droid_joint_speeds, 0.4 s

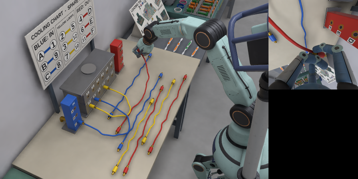R joints 22 28 84 -2 35 12, 591 -261 995, 36 -23 -90, 77 -47 43, 16, tips 0 28 102, 10 1 131, -10 0 131. Torso joints 240. Base. Camera 89 896 2014, 30 -63 -72, -91 -42 -1

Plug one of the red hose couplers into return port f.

[0.01, 0.17, -0.11, 0.65, 0.09, -1.44, 0.99, 0.000, 0.000, 0.000, 0.000, 0.000, 0.000, 0.000, 0.000, 0.000, 0.000, 0.000, 0.000, 0.000]
